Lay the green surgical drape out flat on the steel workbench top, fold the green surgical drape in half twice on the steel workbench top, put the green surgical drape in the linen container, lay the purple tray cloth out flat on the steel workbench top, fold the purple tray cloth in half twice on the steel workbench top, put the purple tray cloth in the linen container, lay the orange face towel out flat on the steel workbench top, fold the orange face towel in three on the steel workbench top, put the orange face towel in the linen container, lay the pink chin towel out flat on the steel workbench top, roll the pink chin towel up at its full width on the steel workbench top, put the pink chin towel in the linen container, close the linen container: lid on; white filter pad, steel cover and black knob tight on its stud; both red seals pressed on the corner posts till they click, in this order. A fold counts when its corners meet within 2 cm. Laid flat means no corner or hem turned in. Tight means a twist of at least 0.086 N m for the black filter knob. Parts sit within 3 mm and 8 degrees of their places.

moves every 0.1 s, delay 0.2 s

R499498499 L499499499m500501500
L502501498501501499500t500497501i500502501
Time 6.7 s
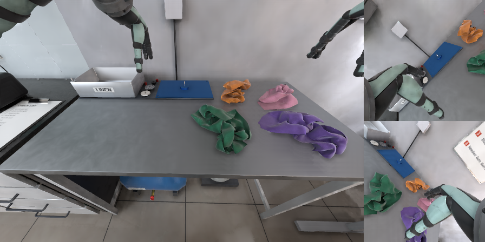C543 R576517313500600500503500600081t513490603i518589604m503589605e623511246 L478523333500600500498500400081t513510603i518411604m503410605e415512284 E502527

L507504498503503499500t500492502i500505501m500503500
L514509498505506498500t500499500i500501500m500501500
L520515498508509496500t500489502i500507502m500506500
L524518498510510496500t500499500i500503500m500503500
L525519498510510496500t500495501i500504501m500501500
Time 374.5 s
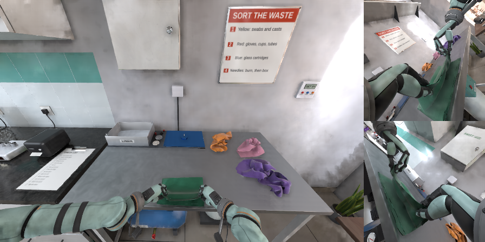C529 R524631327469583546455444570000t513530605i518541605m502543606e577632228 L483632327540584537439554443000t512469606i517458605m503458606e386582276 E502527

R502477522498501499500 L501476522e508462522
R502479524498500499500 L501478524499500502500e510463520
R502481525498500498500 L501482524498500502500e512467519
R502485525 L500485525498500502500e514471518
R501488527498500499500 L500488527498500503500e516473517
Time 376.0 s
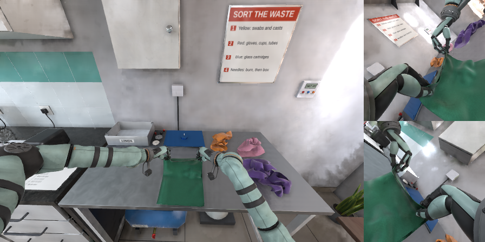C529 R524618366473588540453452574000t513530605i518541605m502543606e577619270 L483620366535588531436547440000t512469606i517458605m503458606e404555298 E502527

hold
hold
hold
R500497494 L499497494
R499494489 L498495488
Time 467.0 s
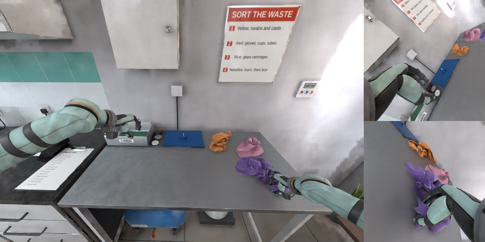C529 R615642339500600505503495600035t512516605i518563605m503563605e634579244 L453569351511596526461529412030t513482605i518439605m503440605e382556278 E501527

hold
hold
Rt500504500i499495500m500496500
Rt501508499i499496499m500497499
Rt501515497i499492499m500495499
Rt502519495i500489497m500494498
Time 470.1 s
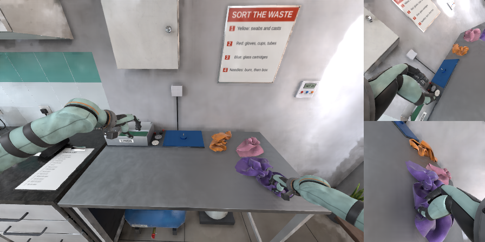C529 R615643339501600505503495600000t513537602i517549605m504546604e633579245 L453569351511596526461529412030t513482605i518439605m503440605e382556278 E501527

R494467497504500500500
R492467497504499500500
R491468498505498500500
R489468499507498501500
R487469500508497501500
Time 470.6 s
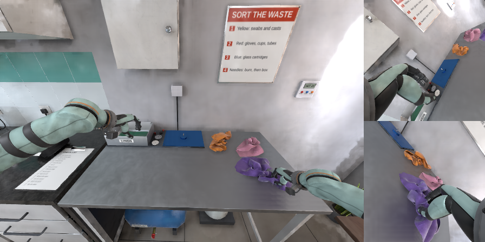C529 R612628339501599512502488599000t513537602i517549605m504546604e636571242 L453569351511596527461529412030t513482605i518439605m503440605e382556278 E501527

R485469501508497500500
R483470501508497500500
R481471501509497500500
R479472502509497501500
R478472503508497501500
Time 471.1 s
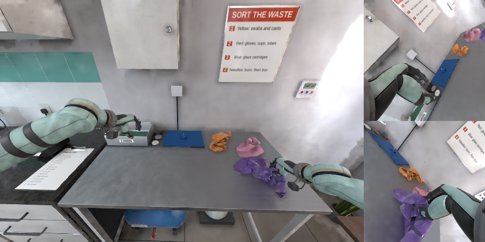C529 R603609340499596528496472596000t513537602i517549605m504546604e638565239 L453569351511596526461529412030t513482605i518439605m503440605e382556278 E501527

R481477503507498500500
R485484503505499500500
R491490501503499500500
Rm500497499
hold
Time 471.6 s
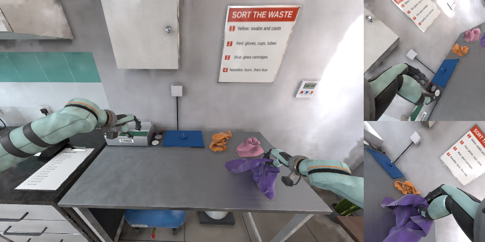C529 R594599342498592538494462592000t513537602i517549605m504546604e637567241 L453569351511596526461529412030t513482605i518439605m503440605e382556278 E501527

hold
hold
hold
hold
R499498499
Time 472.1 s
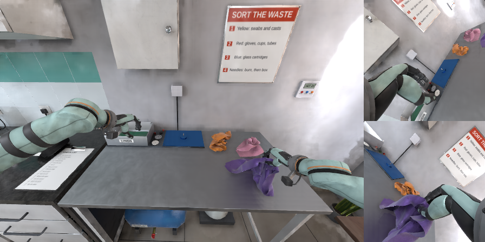C529 R594599342498592539493461592000t513537602i517549605m504546604e637567241 L453569351511596526461529412030t513482605i518439605m503440605e382556278 E501527

hold
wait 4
R496492499501499501500 L497502496501501500500
R492484500503498501500 L493505493502502499500
R487474501505496501500 L489510490503504498500
R482466502506495501500 L486514487504505497500
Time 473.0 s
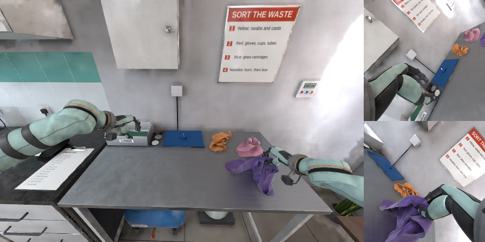C529 R592596342496591540492459591000t513537602i517549605m504546604e637566241 L452570350512595528460530413030t513482605i518439605m503440605e380557276 E501527

R479463503506495501500 L484515486505505497500
R479463503507494501500 L485515487505506497500
R480464502507494501500 L487513488505506497500
R479464502507494502500 L489511490505506497500
R478464502507494502500 L492508491504506497500
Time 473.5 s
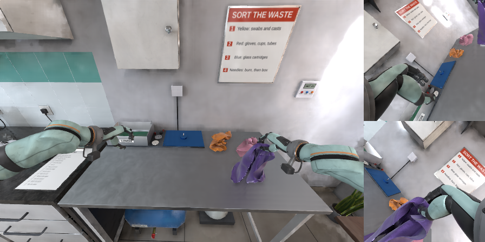C529 R582579344491587549485450585000t513537602i517549605m504546604e637562245 L446578345520592534454539420030t513482605i518439605m503440605e374560264 E501527

R477464502507495501500 L494506494504505497500
R477465503507495501500 L496503496503504498500
R477466503506495502500 L497500498502502499500
R476466502505495502500 L499499499501501499500
R475466502504495502500
